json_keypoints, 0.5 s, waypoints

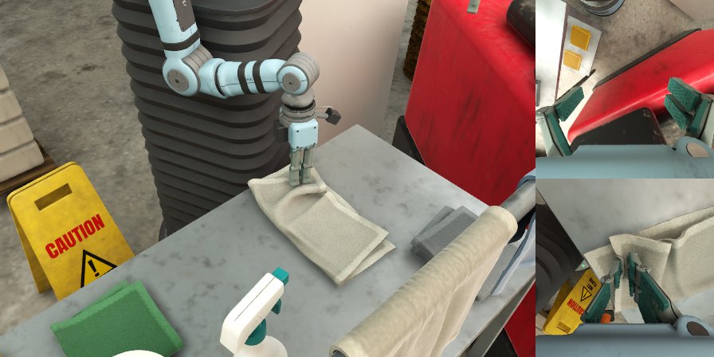R 319 -224 26, 6 -6 -100, 67 -73 8, 11. L 552 212 263, 0 0 -100, 0 100 0, 120. Camera 569 -896 714, -31 65 -70, 91 42 -1
{"right": {"points": [312.7, -216.4, 146.0, 309.0, -212.4, 25.2, 329.8, -235.1, 27.7]}, "left": {"points": [552.1, 212.0, 383.2, 552.0, 282.0, 263.2, 552.1, 142.0, 263.2]}}

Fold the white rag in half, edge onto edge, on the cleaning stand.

{"right": {"points": [315.0, -214.9, 145.9, 313.2, -213.1, 25.3, 330.0, -231.4, 27.3]}, "left": {"points": [552.0, 212.0, 383.2, 551.9, 281.9, 263.2, 552.0, 141.9, 263.2]}}
